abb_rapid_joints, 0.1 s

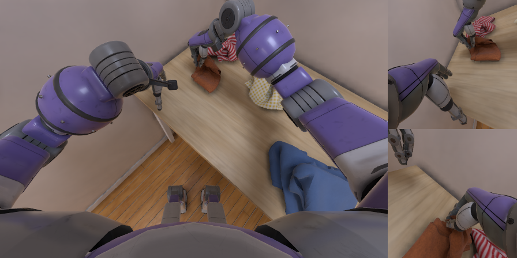R joints 74 18 -45 79 54 -69 -17, 587 -17 879, 0 0 -100, 58 81 0, 0, tips 15 37 125, 21 49 125, 2 47 126, -12 47 122. L joints 57 38 -48 137 21 -103 60, 418 107 922, 0 0 -100, -100 0 0, 96, tips 15 11 123, 21 -104 125, 4 -104 126, -12 -105 122. Torso joints 440. Base. Head 0 69. Camera 139 0 1298, 36 0 -93, 0 -100 0
T_ROB_R: MoveAbsJ [73.6,18.1,-45.0,78.9,54.4,-69.3,-16.8], vmax, fine, tool0;
T_ROB_R: g_MoveTo 0.0;
T_ROB_R: Set_thumb [14.5,37.1,125.1];
T_ROB_R: Set_index [21.2,49.3,125.3];
T_ROB_R: Set_middle [2.1,47.4,125.7];
T_ROB_R: Set_ring [-12.2,47.4,122.0];
T_ROB_L: MoveAbsJ [56.9,37.5,-47.7,137.0,20.6,-103.4,60.3], vmax, fine, tool0;
T_ROB_L: g_MoveTo 96.0;
T_ROB_L: Set_thumb [14.8,10.6,123.5];
T_ROB_L: Set_index [21.2,-103.8,124.9];
T_ROB_L: Set_middle [4.1,-104.4,125.7];
T_ROB_L: Set_ring [-12.3,-105.1,121.8];
Set_torso [440.4];
Set_base [0.0,0.0,0.0];
Set_head [0.0,68.7];

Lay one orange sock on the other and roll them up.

T_ROB_R: MoveAbsJ [73.8,19.0,-44.7,83.5,54.2,-72.2,-13.6], vmax, fine, tool0;
T_ROB_R: g_MoveTo 0.5;
T_ROB_R: Set_thumb [18.8,68.8,110.8];
T_ROB_R: Set_index [19.0,31.0,117.2];
T_ROB_R: Set_middle [4.7,38.3,120.6];
T_ROB_L: g_MoveTo 95.8;
T_ROB_L: Set_thumb [14.8,10.8,123.8];
T_ROB_L: Set_index [21.2,-103.9,124.9];
T_ROB_L: Set_middle [4.1,-104.6,125.6];
T_ROB_L: Set_ring [-12.3,-105.3,121.7];
Set_base [-0.1,0.2,0.0];
Set_head [0.0,68.6];
